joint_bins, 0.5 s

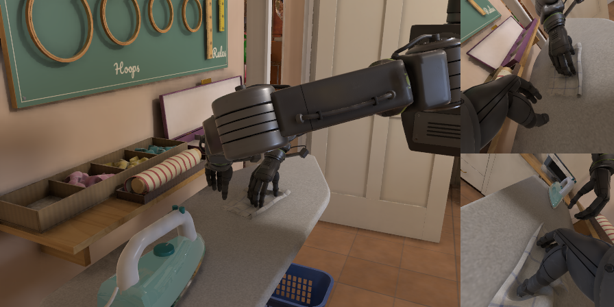R joints 60 37 -89 88 94 -41 -46, 477 -60 890, 1 3 -100, 9 100 3, 81, tips 13 -10 103, 18 83 105, 4 87 105, -11 82 103, -23 83 89. L joints 76 48 -101 101 75 -30 2, 520 111 969, 5 -7 -100, -57 82 -9, 30, tips 12 -18 105, 18 -60 105, 3 -61 105, -11 -61 102, -23 -63 92. Torso joints 833. Base. Camera 37 911 1366, 48 -82 -30, -87 -50 0

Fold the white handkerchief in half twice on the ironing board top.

128 127 128 127 128 128 128 132 128 148 130 128 117 129 128 122 128 128 125 128 128 125 130 128 128 128 127 130 128 127 95 128 128 128 128 128 128 128 128 128 128 128 128 128 128 128 128 128 128 128
